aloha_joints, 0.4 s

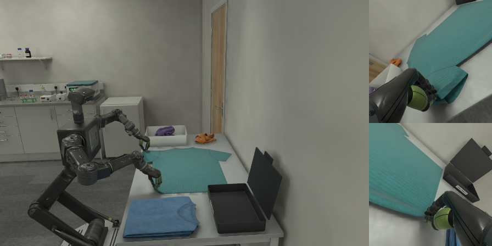R joints 78 59 -87 114 47 -65 64, 510 -241 50, 2 0 -100, 100 -1 2, 0, tips 16 38 125, 22 52 126, 5 53 126, -12 47 121, -27 49 110. L joints 78 75 -88 138 -135 70 -110, 399 254 70, 2 0 -100, -100 1 -2, 0, tips 15 -36 123, 22 -47 125, 4 -44 124, -12 -47 122, -27 -49 109. Torso joints 350. Base. Camera 645 -1581 852, 3 95 -30, 100 -4 -2
[1.361, 1.309, -1.534, 2.403, -2.354, 1.222, -1.915, 0.00, 0.015, -0.036, 0.123, 0.022, -0.047, 0.125, 0.004, -0.044, 0.124, -0.012, -0.047, 0.122, -0.027, -0.049, 0.109, 1.354, 1.036, -1.523, 1.986, 0.818, -1.138, 1.120, 0.00, 0.016, 0.038, 0.125, 0.022, 0.052, 0.126, 0.005, 0.053, 0.126, -0.012, 0.047, 0.121, -0.027, 0.049, 0.110, 0.350, 0.000, 0.000, 0.000]

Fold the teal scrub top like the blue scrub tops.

[1.366, 1.309, -1.529, 2.403, -2.343, 1.227, -1.919, 0.00, 0.020, -0.071, 0.105, 0.018, -0.026, 0.114, 0.005, -0.037, 0.119, -0.012, -0.047, 0.122, -0.027, -0.049, 0.109, 1.355, 1.037, -1.522, 1.989, 0.820, -1.140, 1.120, 0.00, 0.020, 0.080, 0.102, 0.018, 0.027, 0.114, 0.005, 0.041, 0.120, -0.012, 0.047, 0.121, -0.027, 0.049, 0.109, 0.350, 0.000, 0.000, 0.000]
